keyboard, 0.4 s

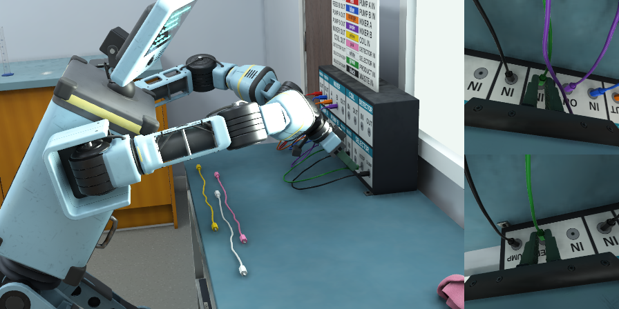R 288 621 1717, 63 77 9, -14 1 99, 13. L 263 619 1889, 63 77 9, -12 -1 99, 13. Base. Camera 1540, -2 32 95, 100 6 0

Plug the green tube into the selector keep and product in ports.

R> d14 f1 w2 x13 L> d16 r1 w3 x13
